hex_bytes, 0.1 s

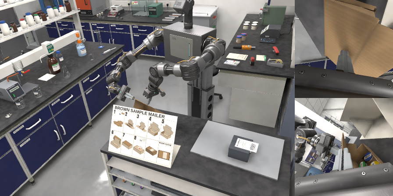R -190 915 1446, 70 0 -71, -51 70 -50, 2. L -82 948 1419, -33 94 11, -70 -17 -69, 0. Base. Camera 1995, -5 54 84, 100 9 0

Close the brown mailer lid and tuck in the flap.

800800800802801830F8C7FD8007FB800800800F7D800800800
